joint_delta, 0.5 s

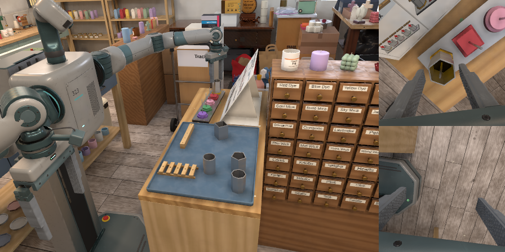R joints 103 94 -70 135 -66 113 -134, 306 -470 239, 0 0 -100, 0 -100 0, 128. L joints 86 76 -80 71 87 -95 -43, 539 711 106, 0 0 -100, -62 -79 0, 62. Torso joints 687. Camera 703 -872 715, -18 85 -50, 98 18 -6

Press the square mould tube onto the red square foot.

L519476535644513440633500
